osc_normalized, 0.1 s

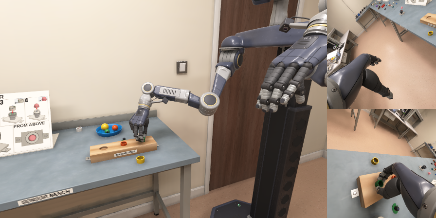R 594 -173 57, 0 0 -100, 69 73 0, 17, tips 14 29 124, 24 61 125, 6 62 125, -10 43 56, -22 42 51. L 395 337 333, 0 0 -100, -100 0 0, 96, tips 15 12 123, 21 -106 124, 4 -106 125, -13 -107 122, -28 -104 102. Base. Camera 780 612 439, -34 -90 -29, -93 36 -2

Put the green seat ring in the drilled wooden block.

[-0.003, 0.001, -0.004, 0.000, 0.000, 0.000, 0.95, 0.000, 0.000, 0.000, 0.000, 0.000, 0.000, 0.000, 0.000, 0.000, 0.000, 0.000, 0.000, 0.000, 0.000, 0.000, 0.000, 0.000, 0.000, 0.000, 0.000, 0.000, -1.00, 0.000, 0.000, 0.000, 0.000, 0.000, 0.000, 0.000, 0.000, 0.000, 0.000, 0.000, 0.000, 0.000, 0.000, 0.000, 0.000, 0.000, 0.000]
